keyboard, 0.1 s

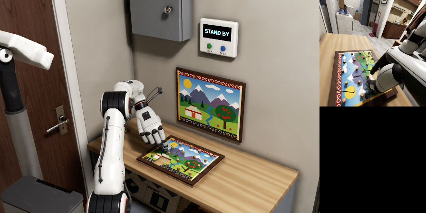R -18 882 1379, 35 94 2, 19 -5 -98, 10, tips 21 44 177, 22 89 178, 9 63 102, -14 56 92, -30 55 83. Base. Camera 952, -2 45 90, 100 5 0

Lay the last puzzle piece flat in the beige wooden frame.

> a10 r2 w11 q7 j1 middle -1 0 1
